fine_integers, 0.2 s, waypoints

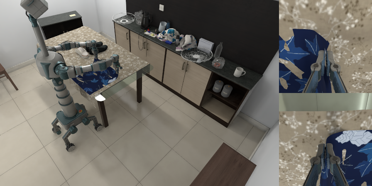R 630 -226 836, 1 -1 -100, -100 0 -1, 2. L 630 209 833, 1 1 -100, 100 -1 1, 2. Base. Camera -394 -1645 2235, 49 50 -71, 71 -70 0
63015,-22601,83601,-22144,22209,-222,211,63033,20919,83349,-22311,-22107,-243,201,0,0,0

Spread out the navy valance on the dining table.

59063,-22631,87393,-22189,22244,-92,341,59070,21060,87155,-22244,-22090,-43,0,-13,-10,0
